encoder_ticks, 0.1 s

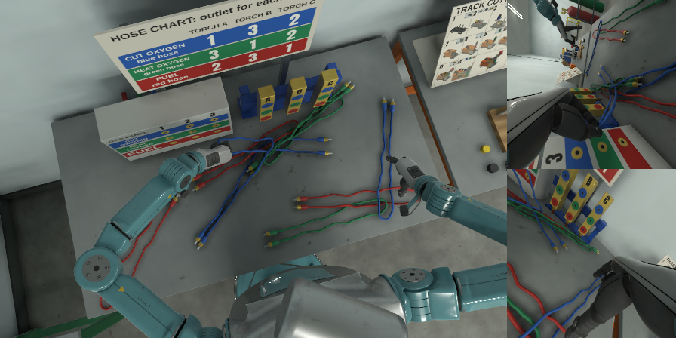R joints 30 112 -52 140 43 -34 67, 340 -391 135, 0 0 -100, 100 0 0, 72, tips 15 -12 123, 16 105 124, 6 44 74. L joints 102 43 -108 98 -76 25 117, 564 106 174, 59 -10 -80, 12 99 -3, 0, tips 14 -38 126, 16 -53 126, 6 -45 63. Torso joints 348. Base. Camera 264 85 1274, 18 -5 -98, -26 -96 0
2388,3324,1456,3644,2536,1656,2812,72,15,-12,123,16,105,124,6,44,74,3206,2541,814,3166,1180,2328,3376,0,14,-38,126,16,-53,126,6,-45,63,348,0,0,2048

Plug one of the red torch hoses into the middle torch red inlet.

2388,3324,1457,3644,2536,1655,2812,72,15,-12,123,16,106,124,6,44,74,3248,2604,848,3188,1219,2388,3344,0,20,-74,109,23,-21,109,6,-45,63,348,0,0,2048
